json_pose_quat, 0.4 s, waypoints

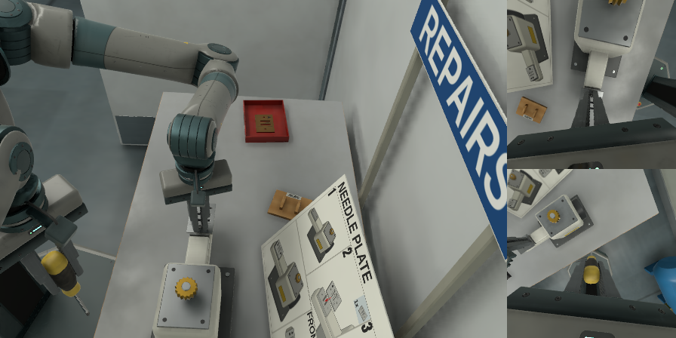R 397 -139 291, 0 0 -100, -42 -91 0, 29. L 511 109 125, 0 -1 -100, -84 -55 1, 8. Base. Camera 724 -343 870, -15 64 -75, 96 27 4
{"right": {"position": [0.397, -0.139, 0.291], "rotation": [0.000, 0.976, -0.218, 0.000], "gripper": 0.029}, "left": {"position": [0.511, 0.109, 0.125], "rotation": [0.007, 0.879, -0.476, 0.001], "gripper": 0.008}, "base": [0.000, 0.000, 0.000]}

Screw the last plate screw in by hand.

{"right": {"position": [0.396, -0.138, 0.292], "rotation": [0.001, 0.976, -0.218, 0.000], "gripper": 0.000}, "left": {"rotation": [0.006, 0.842, -0.540, 0.000], "gripper": 0.006}}
